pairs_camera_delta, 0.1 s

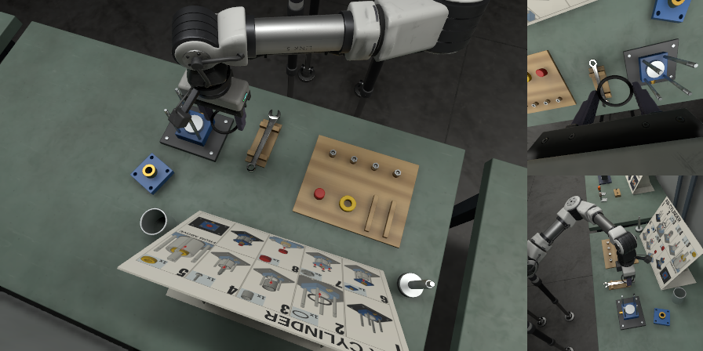R -77 -113 668, 6 33 94, -94 -31 17, 60. Base. Camera 747, -5 -33 -94

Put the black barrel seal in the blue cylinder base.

position x=-48 y=-25 z=+1 rotation rx=+0.0 ry=-0.1 rz=+0.1 grip=-6
